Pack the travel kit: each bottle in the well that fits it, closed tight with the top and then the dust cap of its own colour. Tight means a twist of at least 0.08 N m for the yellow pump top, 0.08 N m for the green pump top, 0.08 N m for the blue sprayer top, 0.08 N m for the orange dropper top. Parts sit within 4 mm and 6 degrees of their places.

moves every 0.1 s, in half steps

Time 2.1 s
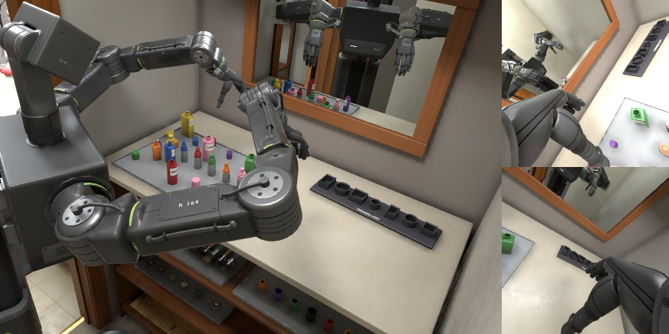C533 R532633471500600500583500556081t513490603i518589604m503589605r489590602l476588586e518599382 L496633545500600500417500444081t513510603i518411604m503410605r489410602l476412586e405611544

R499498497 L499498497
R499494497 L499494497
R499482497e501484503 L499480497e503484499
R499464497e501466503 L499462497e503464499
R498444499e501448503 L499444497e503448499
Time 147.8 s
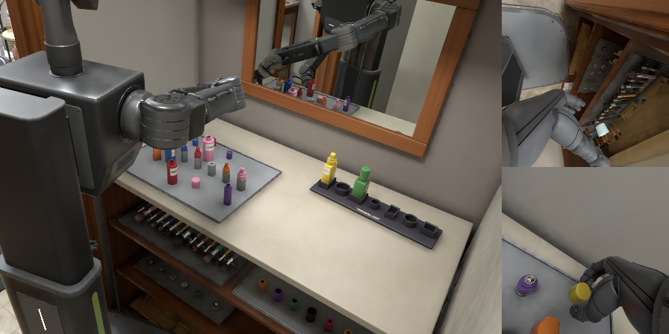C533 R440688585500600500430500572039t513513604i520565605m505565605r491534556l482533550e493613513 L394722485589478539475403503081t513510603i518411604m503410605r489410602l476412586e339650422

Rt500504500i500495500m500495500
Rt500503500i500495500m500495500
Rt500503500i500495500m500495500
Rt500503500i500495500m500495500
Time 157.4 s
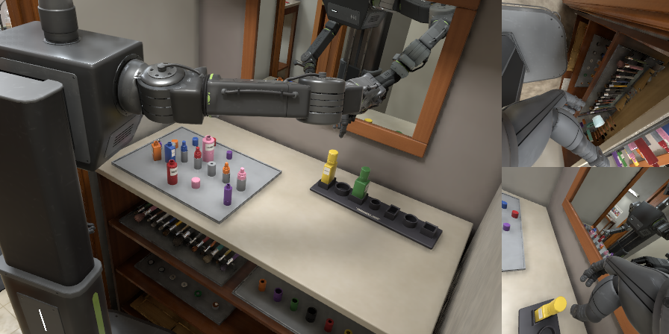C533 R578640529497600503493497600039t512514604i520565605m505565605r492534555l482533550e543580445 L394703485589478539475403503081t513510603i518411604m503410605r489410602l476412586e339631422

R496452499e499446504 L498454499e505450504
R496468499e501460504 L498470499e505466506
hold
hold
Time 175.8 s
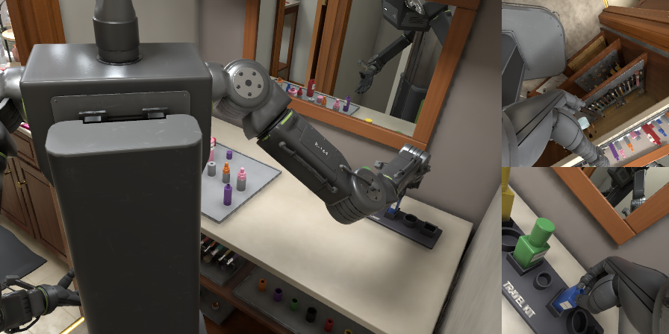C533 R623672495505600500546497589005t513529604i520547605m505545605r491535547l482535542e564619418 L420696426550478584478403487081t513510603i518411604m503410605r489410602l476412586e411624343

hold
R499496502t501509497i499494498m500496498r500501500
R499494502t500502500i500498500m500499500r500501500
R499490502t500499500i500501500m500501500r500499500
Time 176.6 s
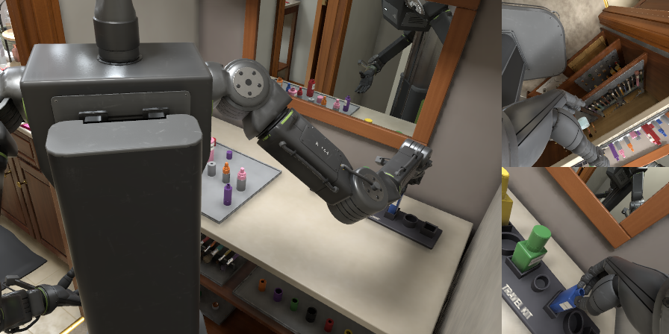C533 R623667495505600500546497589011t513526604i520550605m505548605r491535547l482535542e564618416 L420696426550478584478403487081t513510603i518411604m503410605r489410602l476412586e411624343

R424424509500484500500t500488500i500513500m500515500r500499503l500499502
R390440516500472500500t500485500i500516500m500517500l500498505
R368458519497464501500m500512500r500499505
R358480518497460501500l500500502
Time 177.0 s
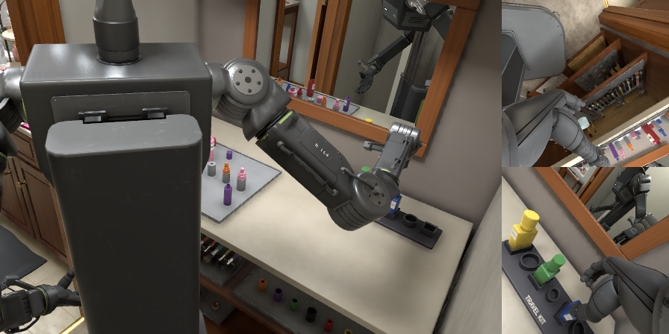C533 R609656497506600501535497594042t512512604i520566605m505566605r492534551l481533547e563617410 L420696426550478584478403487081t513510603i518411604m503410605r489410602l476412586e411624343

R352496516497458503500t500498500r500500503l501500501
R348506517499456504500r500500502l501500501
R345510520499456504500
R344504522499456504500r500500501l500500501
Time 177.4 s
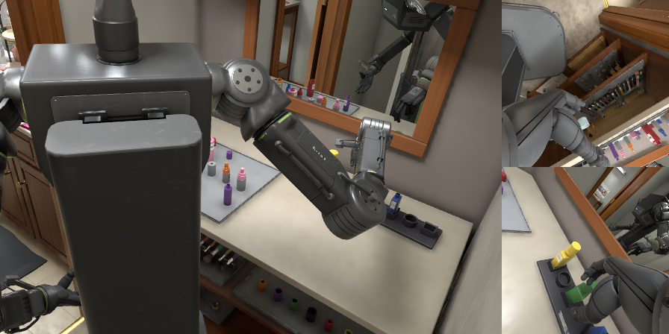C533 R588656500505600501515498599046t512510604i520568605m505568605r492533554l482533548e560618406 L420696426550478584478403487081t513510603i518411604m503410605r489410602l476412586e411624343

R346500523499456502500l500500501
R349498521499456502500l500500502
R350498522499456504500r500500501
R350500522499456504500
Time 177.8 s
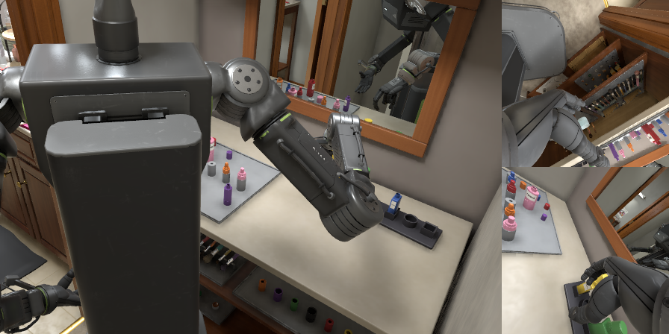C533 R561656504504600502488499599046t512510604i520568605m505569605r492533555l482533550e560619407 L420696426550478584478403487081t513510603i518411604m503410605r489410602l476412586e411624343

R350502522497456503500
R347504519499456502500
R344504516499456504500
R342504515499456504500
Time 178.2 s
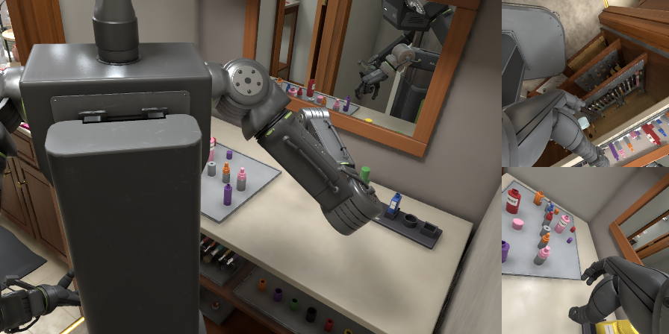C533 R540657507503600502468500595046t512510604i520568605m505569605r492533556l482533550e561621413 L420696426550478584478403487081t513510603i518411604m503410605r489410602l476412586e411624343

R340502516497456503500
R341506519497458501500
R345506520499458502500
R349506519499456502500
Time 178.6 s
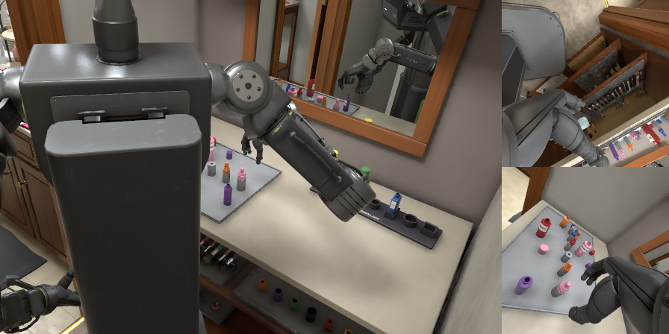C533 R514658509502600501446501584046t512510604i520568605m505569605r492533556l482533550e561624428 L420696426550478584478403487081t513510603i518411604m503410605r489410602l476412586e411624343

R352502518499456504500
R352498518499456504500
R351496520499456504500e452520619
R350498522499456502500e439520619
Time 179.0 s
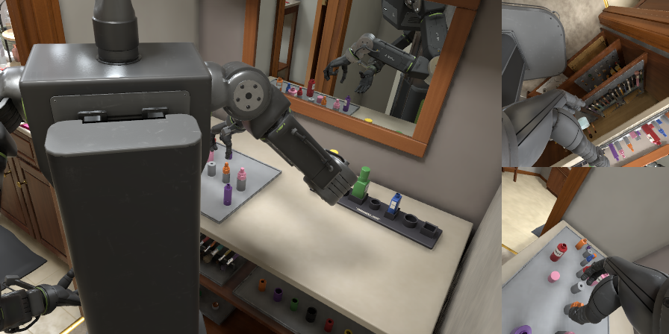C533 R490658512501600500428501569046t512510604i520568605m505569605r492533556l482533550e556628446 L420696426550478584478403487081t513510603i518411604m503410605r489410602l476412586e411624343

R350506524499458502500e431514619
R356518524499470502500e413526596
R366530520e404534570
R393546512
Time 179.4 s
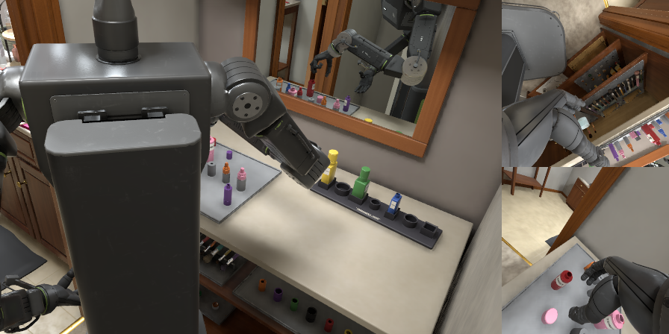C533 R464660517501600500415501552046t512510604i520568605m505569605r492533556l482533550e543632463 L420696426550478584478403488081t513510603i518411604m503410605r489410602l476412586e411624343

R425556506
R458546501
hold
hold
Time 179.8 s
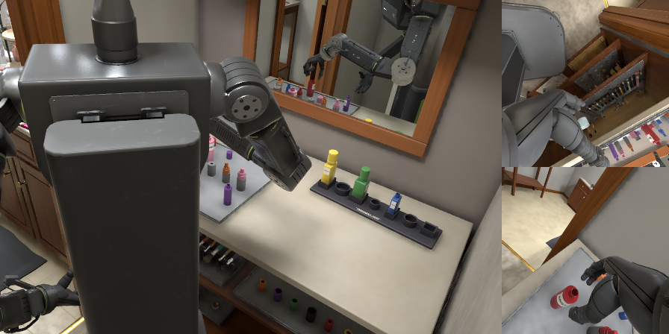C533 R455668518501600500414501551046t512510604i520568605m505569605r492533556l482533550e535636465 L420696426550478584478403487081t513510603i518411604m503410605r489410602l476412586e411624343

hold
hold
hold
R496510499500498500500
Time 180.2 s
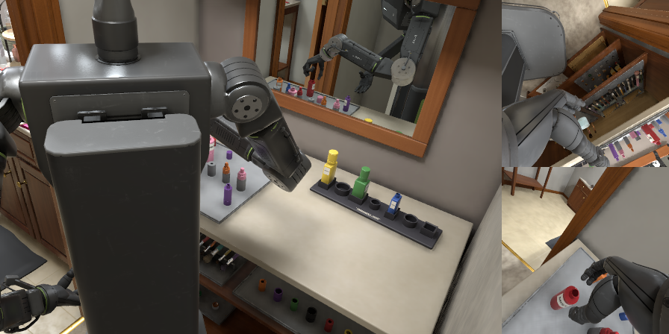C533 R454668518500600500414500551046t512510604i520568605m505569605r492533556l482533550e534636464 L420696426550478584478403487081t513510603i518411604m503410605r489410602l476412586e411624343

R494522498
R492534499
R494542498
R496542499
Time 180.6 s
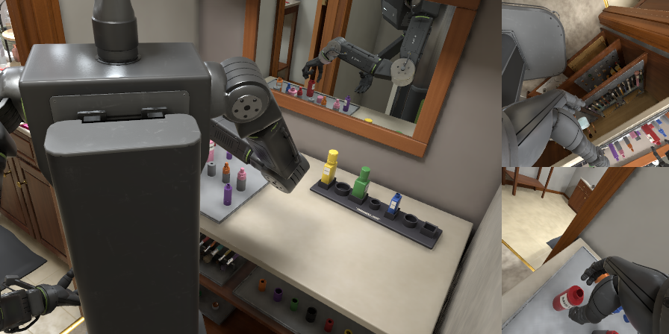C533 R453673518500600500414500551046t512510604i520568605m505569605r492533556l482533550e533637464 L420696426550478584478403487081t513510603i518411604m503410605r489410602l476412586e411624343

R499536496
R499524496
hold
hold
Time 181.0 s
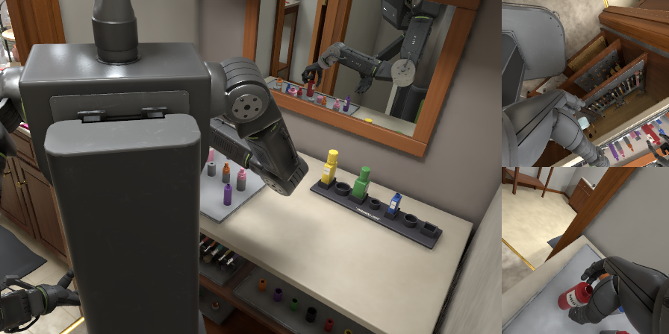C533 R453677517500600500414500551046t512510604i520568605m505569605r492533556l482533550e533638462 L420696426550478584478403487081t513510603i518411604m503410605r489410602l476412586e411624343

R500500500
hold
hold
hold
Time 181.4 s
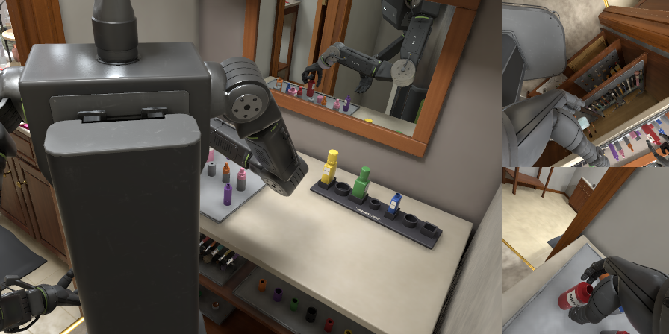C533 R453678517500600500414500551046t512510604i520568605m505569605r492533556l482533550e533638462 L420696426550478584478403487081t513510603i518411604m503410605r489410602l476412586e411624343

Rt500503500i500497500m500497500
Rt500505500i500495500m500495500
Rt500505500i500495500
Rt500505500i500495500m500495500
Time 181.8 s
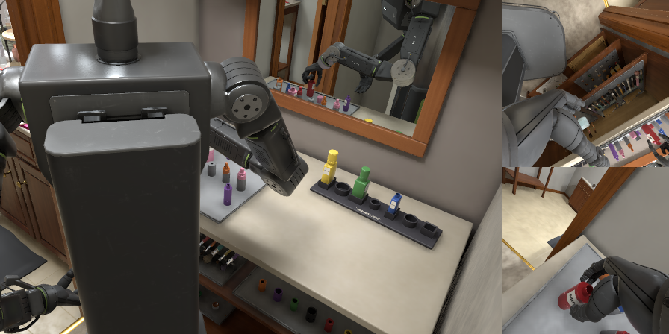C533 R453678517500600500414500551038t513514604i520564605m505564605r492533556l482533550e533638462 L420696426550478584478403487081t513510603i518411604m503410605r489410602l476412586e411624343

Rt500504500i500495500m500495500
Rt500504500i500495500m500495500
Rt500504500i500495500m500495500
Rt500504500i500495500m500495500
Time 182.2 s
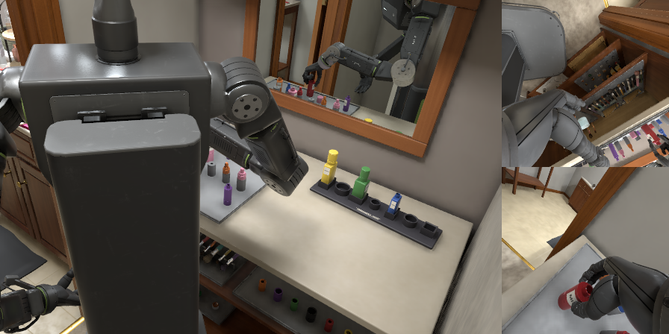C533 R453678517500600500414500551028t513518605i520558605m505559605r492533556l482533550e533638462 L420696426550478584478403487081t513510603i518411604m503410605r489410602l476412586e411624343

R500494500t500500499i500499500m501500500
R500472500t500506499i499498499m500499499r500500499l500500499
R506444500500502500500t501511498i499496499m500496499r500500498l500500498
R528418498500506500500t501514497i499494498m499494498r500500497l501500498
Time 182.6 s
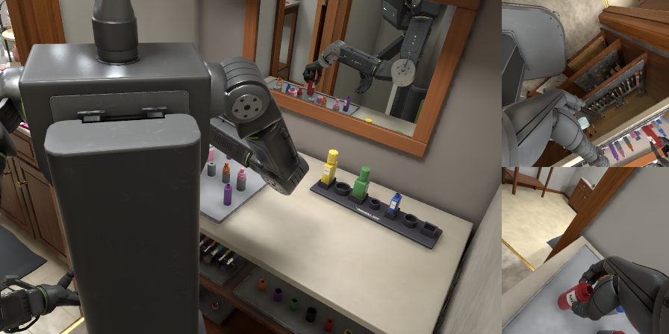C533 R453674517500600500414500551026t513519604i520557605m505558605r492533555l482533549e533637463 L420696426550478584478403487081t513510603i518411604m503410605r489410602l476412586e411624343

R556406497500512500500l501500498
R592412489500522500500t501513497i499492498m500493497r500500498l501500498e585454489
R617430482500530500500m500493498r500500498e613434473
R636450476500534500500r500500498l500500498
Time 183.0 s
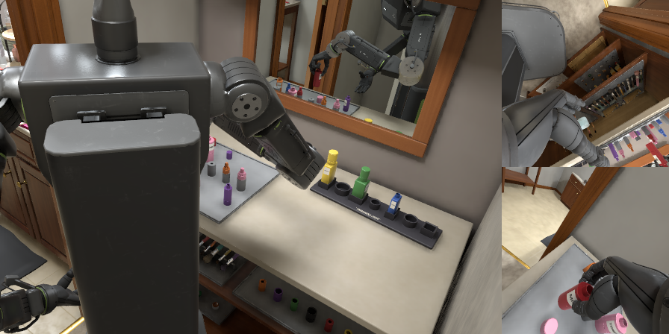C533 R465660516500600501420500559025t513520604i520557605m505557605r492533552l483533547e545631462 L420696426550478584478403487081t513510603i518411604m503410605r489410602l476412586e411624343

R643466474500536500500
R646480471498536499500r500500498l500500498
R646488471498536499500e599412406
R645490473499536497500e580422393
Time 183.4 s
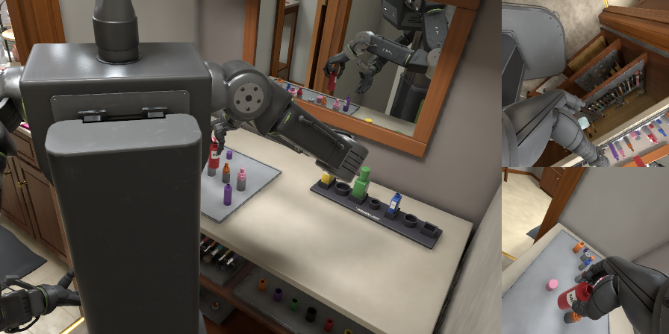C533 R489656512499600500433499575025t513519604i520557605m505557605r492533550l482533545e565616450 L420696426550478583478403487081t513510603i518411604m503410605r489410602l476412586e411624343

R644490474499536497500r500501498l500501499e556442382
R646490475499536497500
R648490476499538497500
R653490475501538496500e494494368
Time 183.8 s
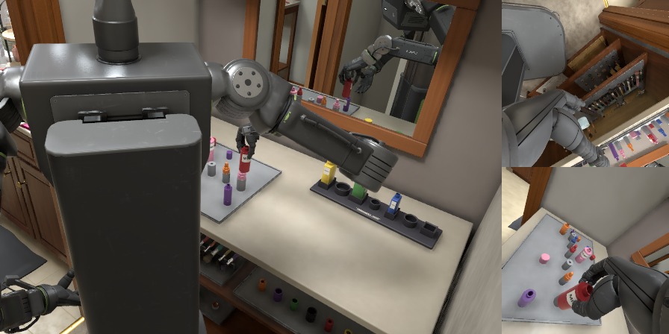C533 R512654508498600500449499586025t513519604i520557605m505557605r492534548l482534544e572608430 L420696426550478583478403487081t513510603i518411604m503410605r489410602l476412586e411624343

R655490476499538496500e471520373
R657492474499538496500e455538385
R657494474499538497500e448542406
R655496476499538497500e445546428
